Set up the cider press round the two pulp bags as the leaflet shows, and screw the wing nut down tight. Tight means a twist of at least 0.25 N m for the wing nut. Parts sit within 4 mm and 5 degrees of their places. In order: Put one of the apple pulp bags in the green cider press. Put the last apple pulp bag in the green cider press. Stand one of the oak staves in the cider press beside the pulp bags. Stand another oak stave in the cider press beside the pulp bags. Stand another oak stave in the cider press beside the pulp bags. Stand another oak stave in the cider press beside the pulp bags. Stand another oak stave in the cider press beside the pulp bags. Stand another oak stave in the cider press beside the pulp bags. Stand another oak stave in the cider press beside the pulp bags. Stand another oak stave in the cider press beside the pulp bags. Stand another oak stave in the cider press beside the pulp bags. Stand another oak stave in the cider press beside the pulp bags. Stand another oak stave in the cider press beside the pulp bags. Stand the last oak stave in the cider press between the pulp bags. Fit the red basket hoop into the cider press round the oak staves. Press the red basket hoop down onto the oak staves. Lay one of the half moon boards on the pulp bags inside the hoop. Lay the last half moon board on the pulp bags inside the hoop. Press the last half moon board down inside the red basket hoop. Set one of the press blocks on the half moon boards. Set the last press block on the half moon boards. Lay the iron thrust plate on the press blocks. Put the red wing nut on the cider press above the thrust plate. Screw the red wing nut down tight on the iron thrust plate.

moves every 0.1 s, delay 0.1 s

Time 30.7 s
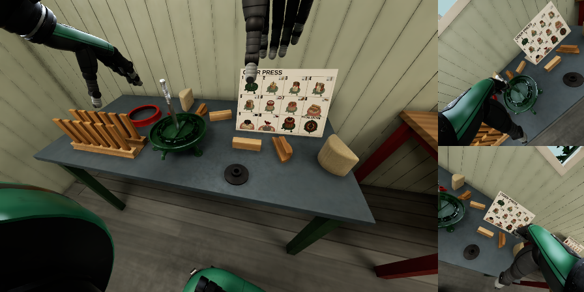C545 R516519315500600500540500592096t515488623i521606624m504606625r487607622l472604602e580492253 L438535337500600500460500408096t515512623i521394624m504394625r487393622l472396602e380542273

hold
R506502502
R515507506502499499500
R525512511503499499500
R532516515504499499500
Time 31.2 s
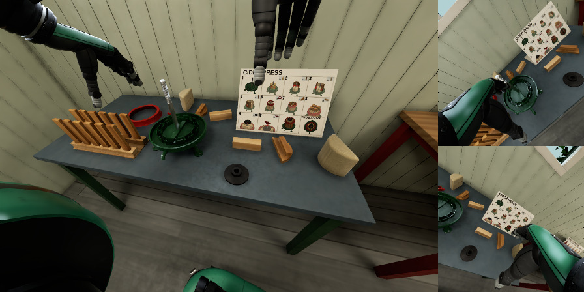C545 R520521317501600502539498592096t515488623i521606624m504606625r487607622l472604602e582493253 L438535337500600500460500408096t515512623i521394624m504394625r487393622l472396602e380542273

R535517517504499499500
R535518517504499499500
R535518517504498498500
R536518518504498498500
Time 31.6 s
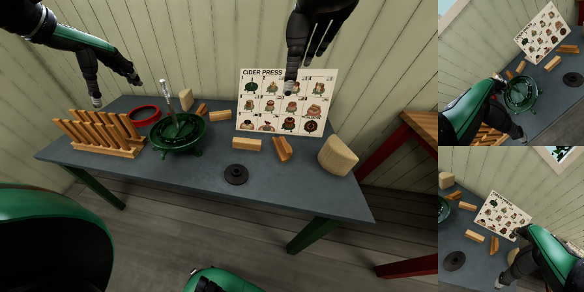C545 R536528324503600508538492592096t515488623i521606624m504606625r487607622l472604602e592499249 L438535337500600500460500408096t515512623i521394624m504394625r487393622l472396602e380542273

R537517518504499499500
R538517518505499499500
R537517518505499498500
R535517518504499498500
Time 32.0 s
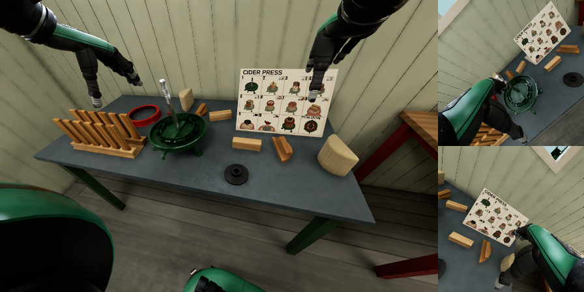C545 R552536333505599514535485593096t515488623i521606624m504606625r487607622l472604602e601507245 L438535337500600500460500408096t515512623i521394624m504394625r487393622l472396602e380542273

R535516518504499499500
R536517517505499499500
R536517517505498498500
R535516517505498498500
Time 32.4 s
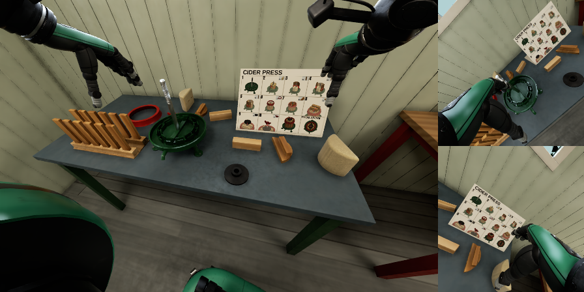C545 R568544340507598520533479592096t515488623i521606624m504606625r487607622l472604602e607513240 L438535337500600500460500408096t515512623i521394624m504394625r487393622l472396602e380542273

R535515517505499499500
R536516516504499499500
R537518516504499498500
R538519517505499498500
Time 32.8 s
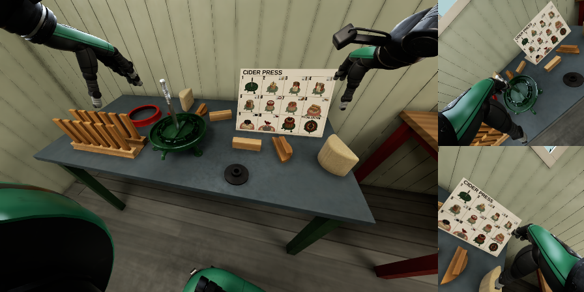C545 R584551348508596526530473591096t515488623i521606624m504606625r487607622l472604602e611519237 L438535337500600500460500408096t515512623i521394624m504394625r487393622l472396602e380542273

R537518518505499499500
R536516519505499499500
R530514516504499499500
R521510512503499499500e499503502
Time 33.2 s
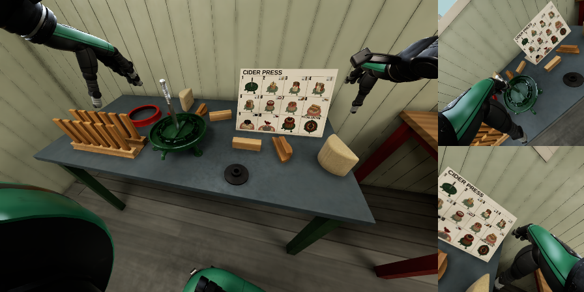C545 R600559356510594532528466590096t515488623i521606624m504606625r487607622l472604602e613525236 L438535337500600500460500408096t515512623i521394624m504394625r487393622l472396602e380542273

R511505507
R504500502
hold
hold
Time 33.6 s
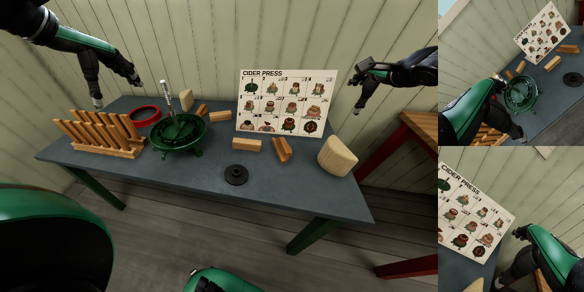C545 R605561359510594534527465590096t515488623i521606624m504606625r487607622l472604602e613526237 L438536337500600500460500408096t515512623i521394624m504394625r487393622l472396602e380542273

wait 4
R500499500
hold
hold
Rm500499500
R500503497500504501500t500506501i500494501m500494500r500494500l500496502
R500507494500508503500t500510501i500490501m500489500r500489500l500492504
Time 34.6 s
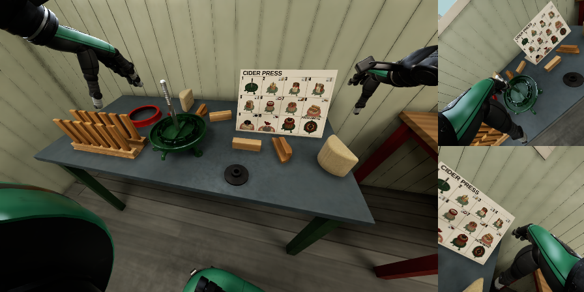C545 R605561359510593534527464589096t515488623i521606624m504606625r487607622l472604602e613526237 L438536337500600500460500408096t515512623i521394624m504394625r487393622l472396602e380542273

R501510490499512504500t500512503i500493502m500495500r500493500l500495503
R501511488499514505500t500502500i500499500r500499500l500503499
R501512487499515505500t500502500i500499500m500499500r500498500l500501500
R501512487498516505500t500518500i500490500m500494500l501497501
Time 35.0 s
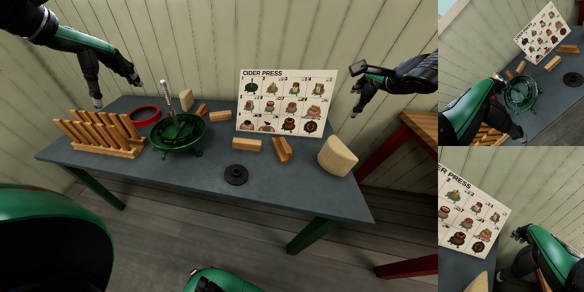C545 R605565355510594532543467584085t515499626i521597626m504599625r488598622l472600605e613528236 L438536337500600500460500408096t515512623i521394624m504394625r487393622l472396602e380542273

R501513488498516505500t500499499i500500499m500498500r500499500l500498501
R501513488499515505500t500504500i500499500m500498500r500499500l500498501
R500512488499515505500t500491499i500504499m500501500
R501512487498516505500i500501500
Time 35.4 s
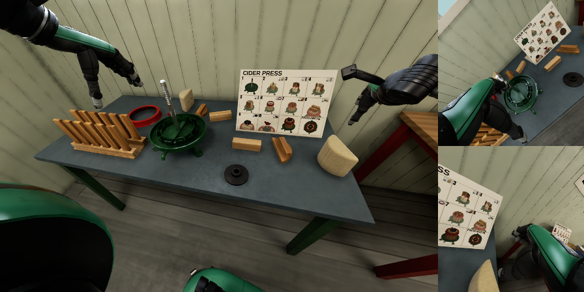C545 R605571349510595528564472571076t515503625i521594626m504595625r488596622l472598606e613529236 L438536337500600500460500408096t515512623i521394624m504394625r487393622l472396602e380542273

R500512488498516505500
R500512489498515505500
R500512490498515505500
R501513490499515505500
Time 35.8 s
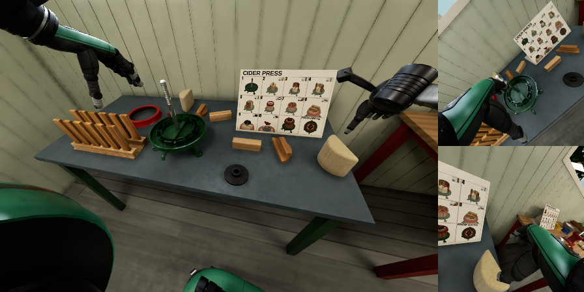C545 R605576344508597524581479554081t515499625i521595626m504595625r488596622l472597606e612531238 L438536337500600500460500408096t515512623i521394624m504394625r487393622l472396602e380542273

R500515491499515505500
R500516492499515506500
R500516494499515506500
R500518496500515506500
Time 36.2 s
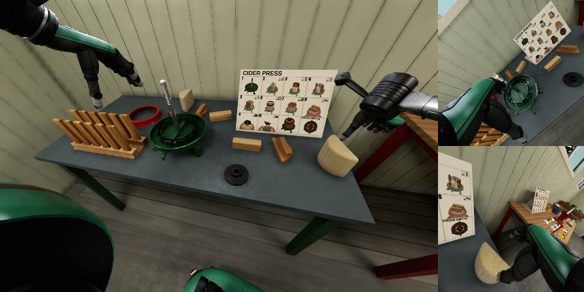C545 R605583340505598521593487534082t515499625i521595626m504595625r488596622l472597606e611533241 L438536337500600500460500408096t515512623i521394624m504394625r487393622l472396602e380542273

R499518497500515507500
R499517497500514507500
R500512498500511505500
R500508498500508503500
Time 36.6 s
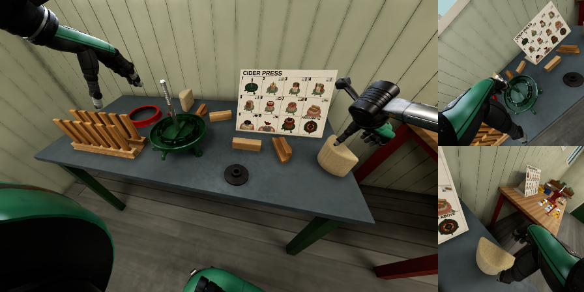C545 R605590338500598521599497512082t515499625i521595626m504595625r488596622l472597606e608537244 L438536337500600500460500408096t515512623i521394624m504394625r487393622l472396602e380542273

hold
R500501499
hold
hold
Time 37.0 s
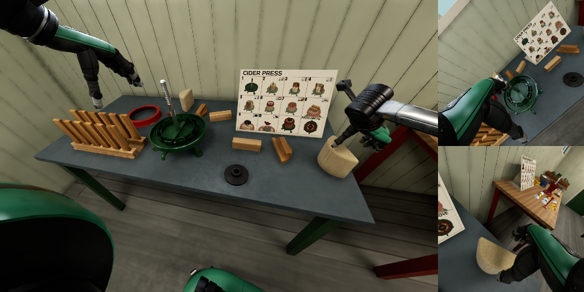C545 R605593338499598521600500505082t515499625i521595626m504595625r488596622l472597606e607538245 L438536337500600500460500408096t515512623i521394624m504394625r487393622l472396602e380542273

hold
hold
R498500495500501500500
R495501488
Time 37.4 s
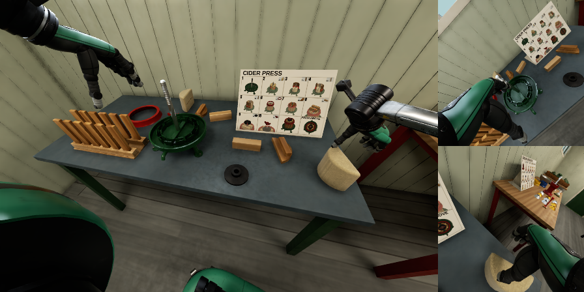C545 R605593338499598521600500505082t515499625i521595626m504595625r488596622l472597606e607538245 L438536337500600500460500408096t515512623i521394624m504394625r487393622l472396602e380542273

R491503482500501500500 L500499499
R489504479500502500500
R490505479500502500500
R491506480499502500500
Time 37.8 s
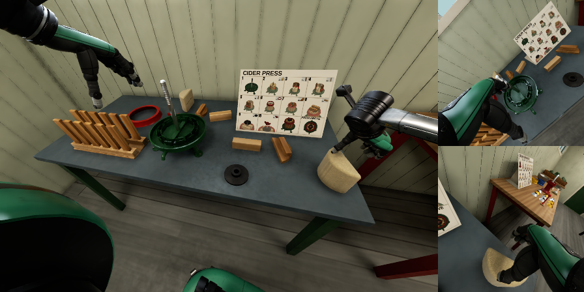C545 R601594331500598521600500503082t515499625i521595626m504595625r488596622l472597606e610539242 L438536337500600500460500408096t515512623i521394624m504394625r487393622l472396602e380542273

R493511485
R495517491
R498523497
R499525499
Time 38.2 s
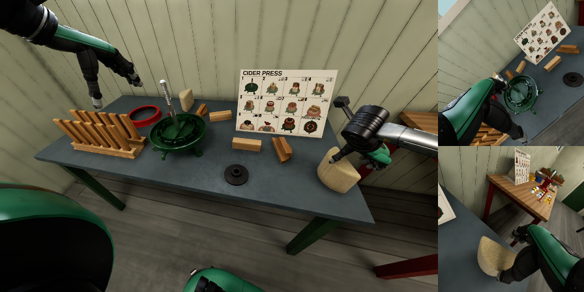C545 R598599324500598521600499501082t515499625i521595626m504595625r488596622l472597606e612541239 L438536337500600500460500408096t515512623i521394624m504394625r487393622l472396602e380542273

R500519500
R500511500
R500505500
hold
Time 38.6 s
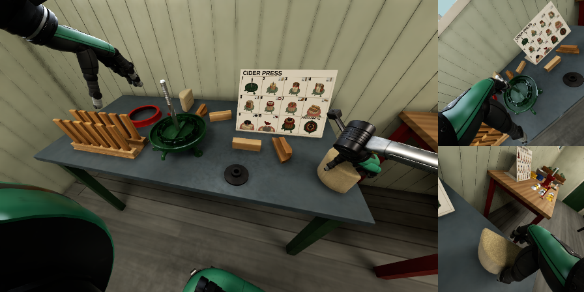C545 R598607324500598521600500501082t515499625i521595626m504595625r488596622l472597606e611544239 L438536337500600500460500408096t515512623i521394624m504394625r487393622l472396602e380542273

hold
hold
Rt500505500i500495500m500494500r500494500l500497501
Rt500510500i500490500m500489500r500489500l500492503
Rt500511500i500489500m500488500r500488500l500492503
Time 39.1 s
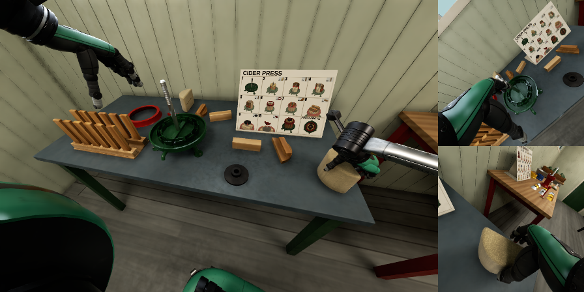C545 R598608324500598521600500501076t515502625i521592626m504592625r488592622l472594607e611544239 L438536337500600500460500408096t515512623i521394624m504394625r487393622l472396602e380542273

R500499499500501500500t500499500i500489500m500488500r500488500l500490501
Ri500489500m500488500r500488500l500487500
R501500500i500488500m500488500r500488500l500489500
Rt500504500i500499500m500500499r500496500
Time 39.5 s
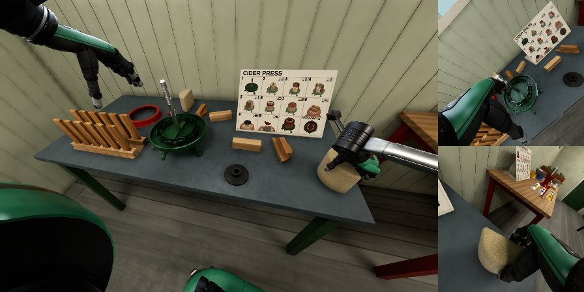C545 R598608324500598521600500500059t515502625i521577626m504576625r488576622l472579609e611544239 L438536337500600500460500408096t515512623i521394624m504394625r487393622l472396602e380542273

Rt501520499i500495499m500499499r500499500l500497500
Rt502536496i500488497m500496498
Rt503545490i499481495m500491497r500494499
Rt503542491i499481495m500490498
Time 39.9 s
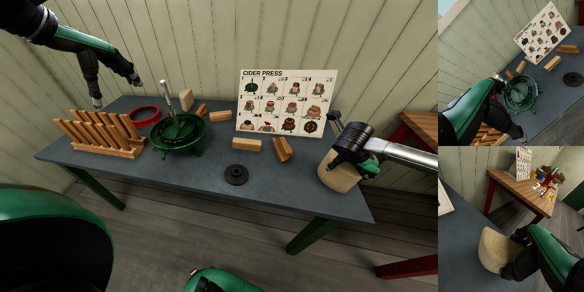C545 R598608324500598521600500501052t515508625i521575625m504575625r487575622l472575609e611544240 L438536337500600500460500408096t515512623i521394624m504394625r487393622l472396602e380542273

Rt504545488i499476493m500485496r501492498l501497500
Rm501486497r501492498
Rt503545488
Ri500477494l500498500
hold
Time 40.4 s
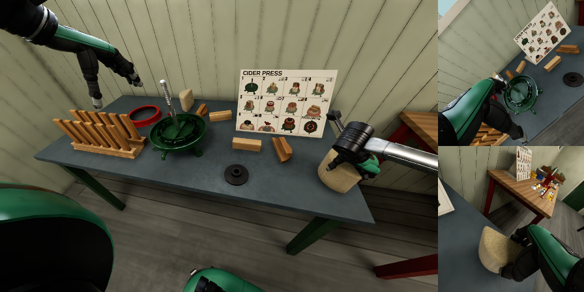C545 R598608324500598521600500501051t516508625i521574625m504574625r488574622l472573609e611544239 L438536337500600500460500408096t515512623i521394624m504394625r487393622l472396602e380542273

hold
R501497500
R500493500
R500488500
R500483499
R499481499
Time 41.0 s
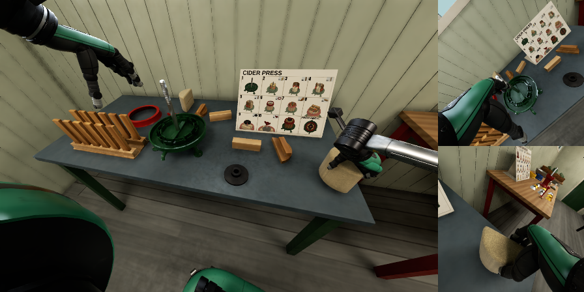C545 R598605324500598520600500500051t516508625i521575625m504574625r488573622l473573609e611544239 L438536337500600500460500408096t515512623i521394624m504394625r487393622l472396602e380542272

R499481499
R499485499
R500490500
R500494500
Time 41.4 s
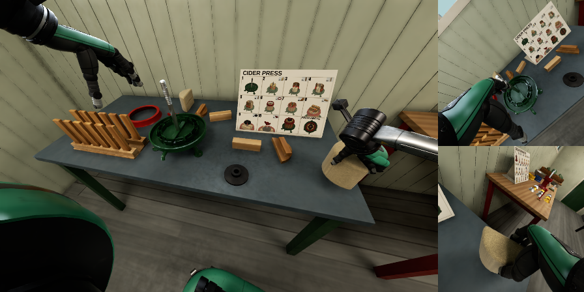C545 R598599324500598520600500500051t517508625i521575625m504574625r488573621l473573609e611541239 L438536337500600500460500408096t515512623i521394624m504394625r487393622l472396602e380542273

Rt500545488i499476493m500486496
hold
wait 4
R499501499
R499505499
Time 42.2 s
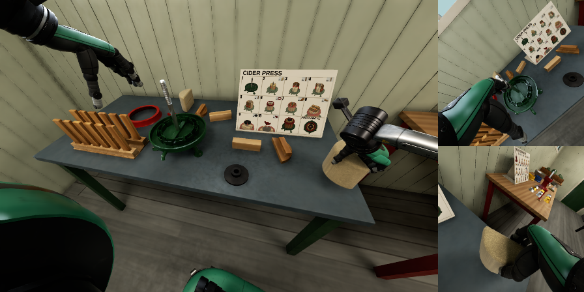C545 R598599324500598520600500500051t516508625i520575625m504574625r488573621l472573609e611541239 L438536337500600500460500408096t515512623i521394624m504394625r487393622l472396602e380542273

R500509499
R500510499
R500511499t499545488
R500510500
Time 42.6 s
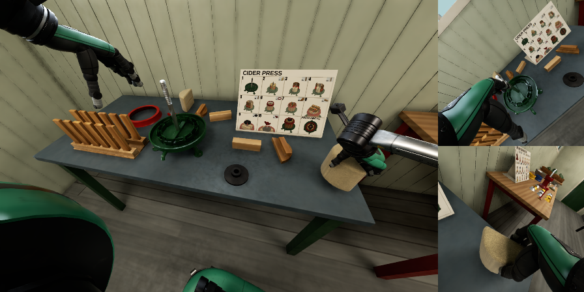C545 R598604323500598520600500501051t516508625i520575625m504574625r488573621l472573609e611543239 L438536337500600500460500408096t515512623i521394624m504394625r487393622l472396602e380542273

R500507499
R499504499
hold
hold
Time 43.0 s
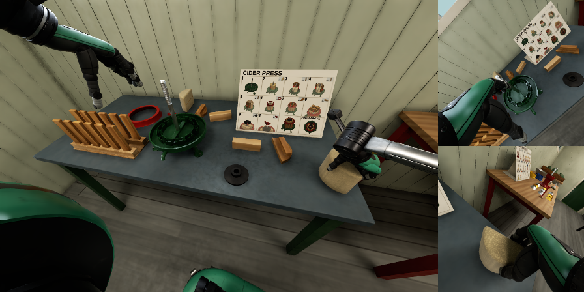C545 R598607324500598520600499501051t515508625i520574625m504574625r488574621l472573609e611544239 L438536337500600500460500408096t515512623i521394624m504394625r487393622l472396602e380542273

hold
R500501499t499524497i500488498m501493498r500497500l500499500
Rt501500500i500499500m500499500r500499500l501500500
Rt500499500i500501500m500501500r500501500l500501500
R500500500t500499500i500502500m500502500r500502500l500502500
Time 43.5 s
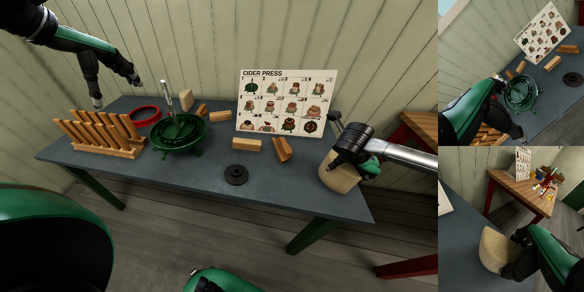C545 R598608324501598521600499500054t516506625i520575625m504574625r487574622l472573609e611544239 L438536337500600500460500408096t515512623i521394624m504394625r487393622l472396602e380542273

Ri500502500m500503500r500503500l500503500
Rt500499500i500503500m500503500r500503500l500504500
Rt500497499i500508500m500509500r500510500l500512500
Rt500494499i500513500m500513500r500514500l500516499
Rt500496500i500512500m500512500r500513500l500513498
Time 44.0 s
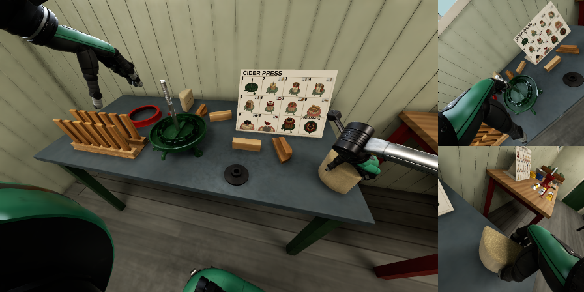C545 R598608324500598521600499501061t516504624i520580626m504580625r487579622l472580610e611544239 L438536337500600500460500408096t515512623i521394624m504394625r487393622l472396602e380542273

Rt499499500
hold
Rt500502500
hold
hold
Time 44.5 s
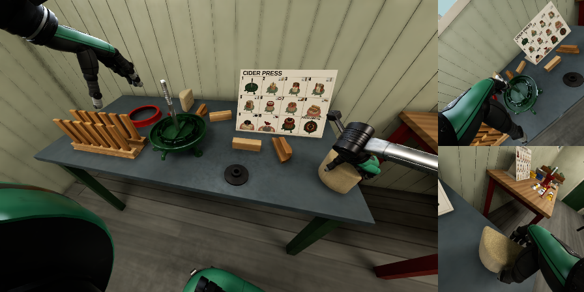C545 R598608324500598521600500500075t515502624i521591626m504591625r487592622l473591609e611544239 L438536337500600500460500408096t515512623i521394624m504394625r487393622l472396602e380542273

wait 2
R500500498
R500500496500501500500
R501501495500502501500
R501501494500502501500
R501500495500502500500
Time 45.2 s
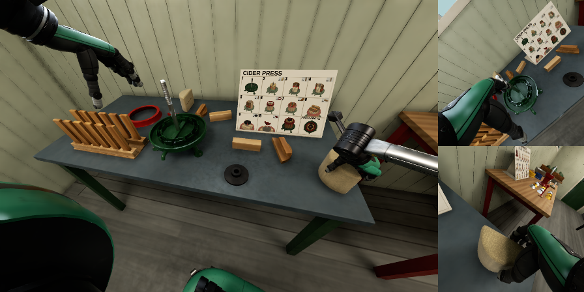C545 R598608322500598521600500499075t515502624i521591626m504591625r487592622l473591609e611545238 L438536337500600500460500408096t515512623i521394624m504394625r487393622l472396602e380542273

R500500496
R500500498
hold
hold
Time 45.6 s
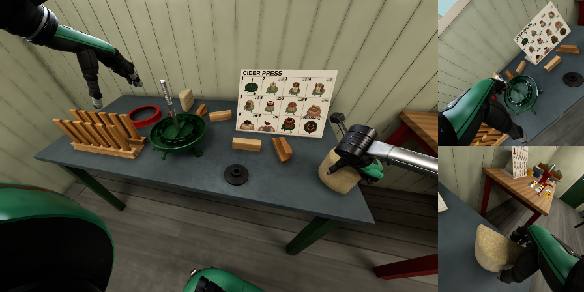C545 R598608321501598521600500497075t515502624i521592626m504591625r487592622l473591609e612545237 L438536337500600500460500408096t515512623i521394624m504394625r487393622l472396602e380542273

Rt500507500i500495500m500494500r500495500l500494501
Rt500513500i500490500m500489500r500489500l500489501
Rt500513500i500489500m500488500r500489500l500490500
Rt500500501i500489500m500488500r500488500
Rt500497500i501488500m500488500r500488500l499494499
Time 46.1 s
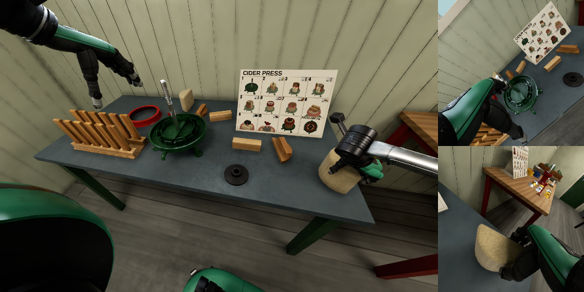C545 R598608321500598521600500497058t515509624i521582626m504582625r487582622l473579610e612545238 L438536337500600500460500408096t515512623i521394624m504394625r487393622l472396602e380542273

Ri501488500m500488500r500488500l499490500
Ri500494500m500496500r500494500l500494500
Rt501519499i499496499m500500499r500498499
Rt502537495i499490497m501497498r500499499
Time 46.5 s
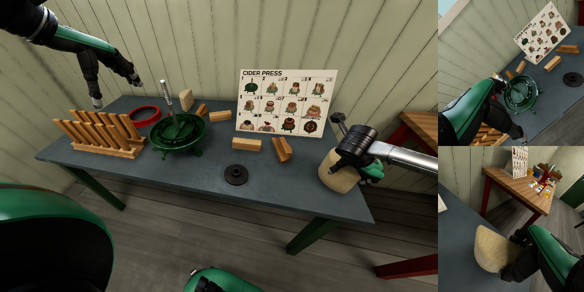C545 R599608321501598521600500497051t515504624i521571626m504571626r487570622l472571610e612545237 L438536337500600500460500408096t515512623i521394624m504394625r487393622l472396602e380542273

Rt504547489i499483494m501492497r501495499
Rt504543489i500481494m501490496l500497500
Rt505545487i500475493m500485496r501493498
hold
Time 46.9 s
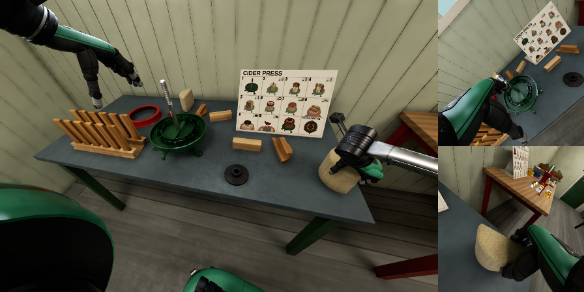C545 R598608321500598521600500498047t515510624i521573625m504573625r488572622l472572609e612545237 L438536337500600500460500408096t515512623i521394624m504394625r487393622l472396602e380542273

hold
Rt504546487l500497499
R500498500
R500496500
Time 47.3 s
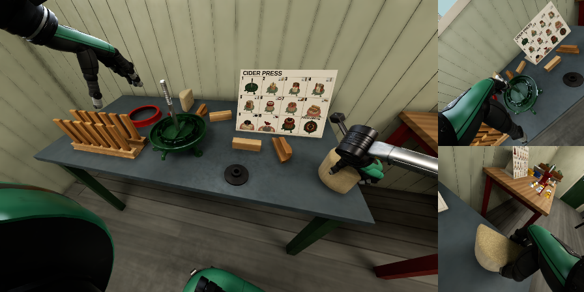C545 R598608321500598521600500498047t515510625i522571626m504571626r488571622l473570609e612545237 L438536337500600500460500408096t515512623i521394624m504394625r487393622l472396602e380542273

R500493500
R500490500
R500488500e501492501
R500487500
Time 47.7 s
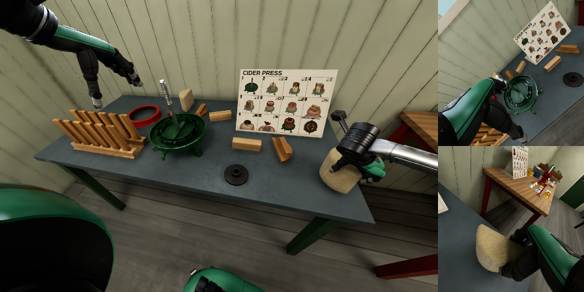C545 R598606320500598520600500497047t516510625i522572626m504571626r488571621l473569609e612544237 L438536337500600500460500408096t515512623i521394624m504394625r487393622l472396602e380542273

R500488500
R500491499
R500492499501500500500t501546486r500496500l500498500
hold
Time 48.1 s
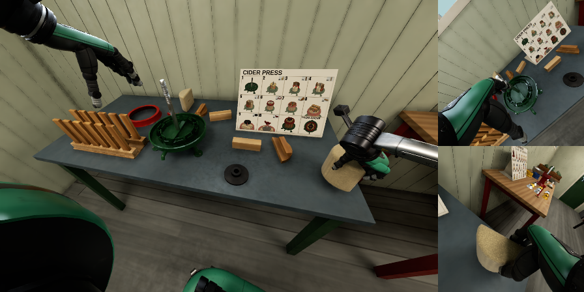C545 R598602320500598520600500497047t517510625i522572626m504571626r488570621l473569609e612541237 L438535337500600500460500408096t515512623i521394624m504394625r487393622l472396602e380542273

hold
R500498500501500500500
Rm501486495r500495499
R500497499
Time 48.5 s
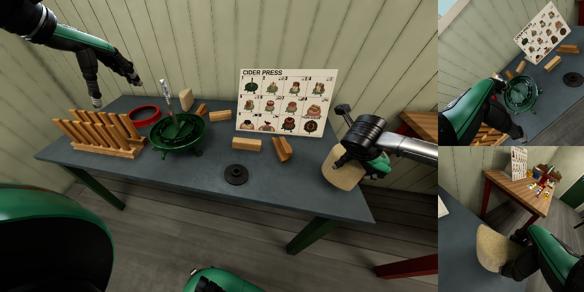C545 R598602321500598521600500497047t517510625i521572626m504571626r487571622l473569609e612541237 L438535337500600500460500408096t515512623i521394624m504394625r487393622l472396602e380542273

hold
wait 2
R498496498501504500500
R498495496501509500500t500545486l501498500
R498495494501514500500
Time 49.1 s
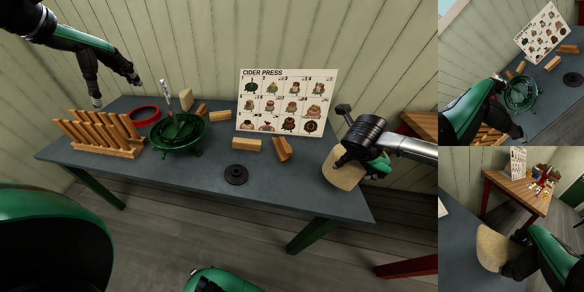C545 R598602320501598521600500495047t517510625i521572626m504571626r487571622l473569609e612541237 L438535337500600500460500408096t515512623i521394624m504394625r487393622l472396602e380542273

R497494494500516500500
R497493494500517500500
R498493493501517500500e494497510
R498493493501517500500e494492510
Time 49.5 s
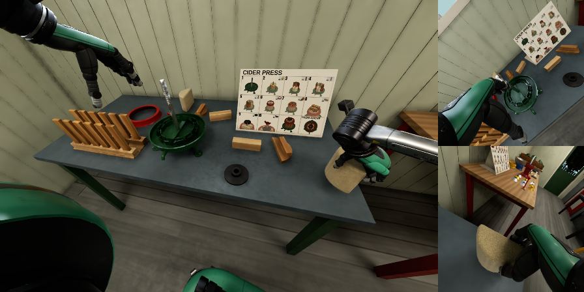C545 R597600317506598520595500469047t516510624i522572626m504571626r487571622l473569609e609541242 L438535337500600500460500408096t515512623i521394624m504394625r487393622l472396602e380542273

R497492493500517500500e494489511
R497493493500517500500e493489510
R497493493500517500500t499545487i499475492r501495499l500499500e493490509
R497492494501517500500e493488509
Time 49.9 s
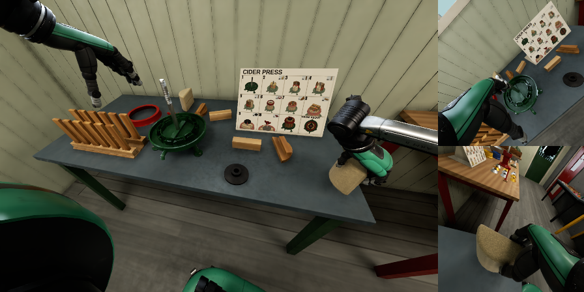C545 R597598315511598518586500448047t516510624i522572626m504571626r487571622l473569609e607538245 L438535337500600500460500408096t515512623i521394624m504394625r487393622l472396602e380542273

R497494494500517500500e494490509
R498493495501517500500e494490508
R497493494501517500500e494490507
R498492493500517500500e494489506
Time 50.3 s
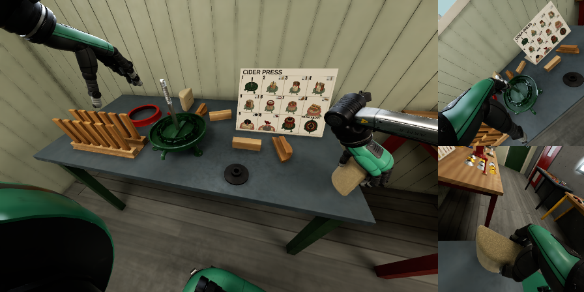C545 R596596312514598515569501428047t515510624i522572626m504571626r488571622l473570609e604534249 L438535337500600500460500408096t515512623i521394624m504394625r487393622l472396602e380542273

R497493493500517500500e494490506
R498493494500517500500e495490505
R498493494500517500500e496490504
R498493494501517500500e496490504
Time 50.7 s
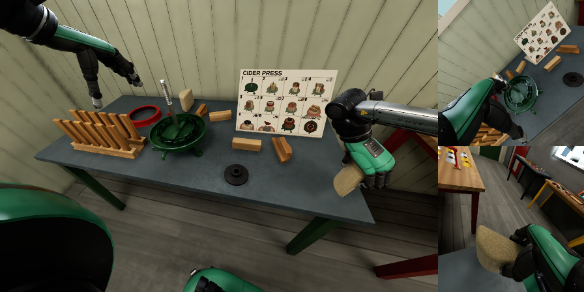C545 R595594310518598510548501412047t515510624i522572626m504571626r488571622l473570609e602530252 L438536337500600500460500408096t515512623i521394624m504394625r487393622l472396602e380542273

R497492494501517500500e496490503
R497492494500517500500e495490503
R497492494500516500500e496490503
R498492494500516500500e497490502
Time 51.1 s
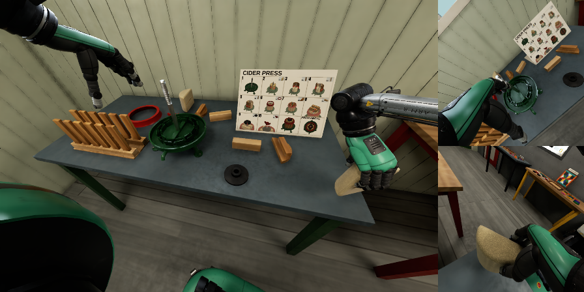C545 R594593307519598506523501403046t515510624i522572626m504571626r488571622l473570609e600526253 L438536337500600500460500408096t515512623i521394624m504394625r487393622l472396602e380542273

R498493494500517500500e497490501
R498492495500517500500e497490501
R497492494501517499500t502545487l499498500
R497492494500517499500
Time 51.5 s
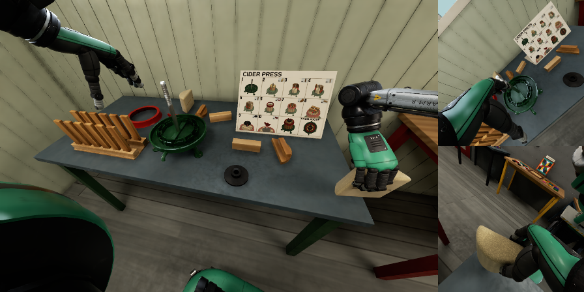C545 R593591305520598500498501400046t515510624i522572626m504571626r488571622l473570609e599523253 L438536337500600500460500408096t515512623i521394624m504394625r487393622l472396602e380542273

R498492495500517500500
R498493495500517500500
R498493495500517500500
R497492495500517500500
